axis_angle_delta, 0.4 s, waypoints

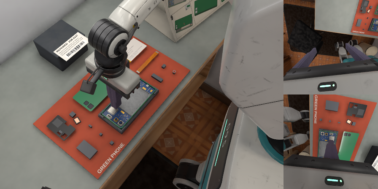R 419 -86 54, 1 0 -100, 96 -28 0, 0. L 352 284 235, 0 0 -100, 0 -100 0, 128. Camera 229 229 709, 17 -48 -86, -93 -37 2

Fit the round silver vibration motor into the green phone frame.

right position: -4.3 -8.2 0.0; rotation: 0.05 0.59 -0.80 1.0; gripper: 1.6
left position: 0.0 -0.2 0.0; rotation: 0.28 -0.12 -0.95 0.2
